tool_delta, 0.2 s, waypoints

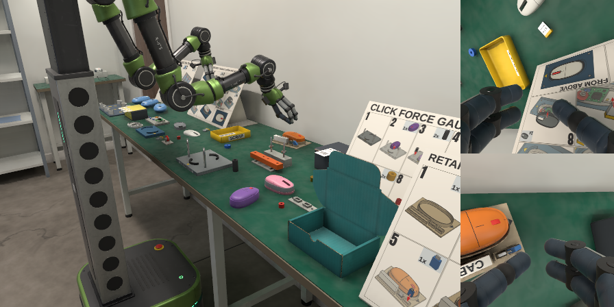R 217 388 1392, 58 78 -23, 34 -49 -80, 13, tips 0 -15 145, 12 15 147, -12 15 147. L -101 301 1763, 18 87 -46, 2 46 89, 28, tips 0 23 145, 12 -22 146, -12 -22 146. Base. Camera 505, -2 35 94, 100 5 0

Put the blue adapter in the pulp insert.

R496495515506471580501t500500499i500500500m500499498 L499501499500500500501t500500500i500500500m500500500 B499499500
